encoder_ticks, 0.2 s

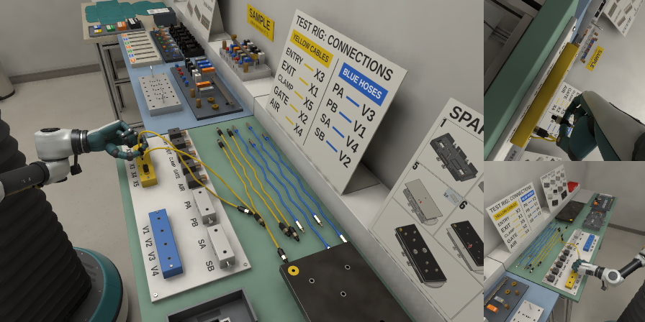R joints -38 19 104 -81 -60 32, 231 -460 935, -2 -99 -16, 100 -3 4, 2, tips 18 35 106, 18 57 108, 7 46 62, -10 44 55, -22 43 50. Torso joints 446. Base. Camera -312 -964 1480, 71 29 -64, 38 -92 0
1621,2266,3233,1124,1370,2410,2,18,35,106,18,57,108,7,46,62,-10,44,55,-22,43,50,446,0,0,2048

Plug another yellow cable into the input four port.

1624,2262,3225,1120,1373,2417,0,19,44,102,20,47,102,7,46,62,-10,44,55,-22,42,50,446,0,0,2048
